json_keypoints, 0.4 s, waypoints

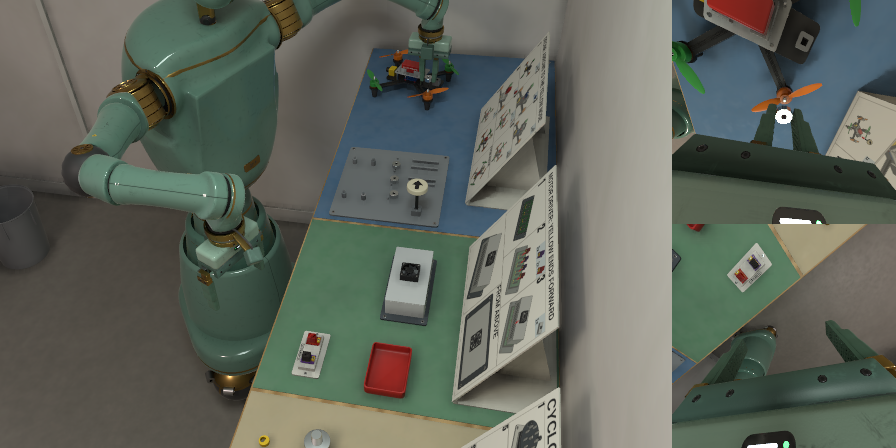R 539 -435 1067, 0 0 -100, 0 -100 0, 110. L 373 512 962, 0 0 -100, 94 33 0, 22. Base. Camera 1234 -983 2006, -46 56 -68, 80 60 -4
{"right": {"points": [538.8, -434.6, 1186.9, 538.8, -369.5, 1066.9, 538.7, -499.5, 1066.8]}, "left": {"points": [372.6, 512.4, 1082.2, 392.8, 518.9, 962.2, 353.0, 504.9, 962.1]}, "base": [0.0, 0.0, 0.000]}

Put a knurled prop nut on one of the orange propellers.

{"right": {"points": [539.3, -434.9, 1186.5, 539.3, -369.8, 1066.5, 539.2, -499.8, 1066.5]}, "left": {"points": [372.6, 514.3, 1067.9, 389.2, 521.6, 947.9, 355.4, 508.1, 947.9]}, "base": [0.2, -0.1, 0.000]}
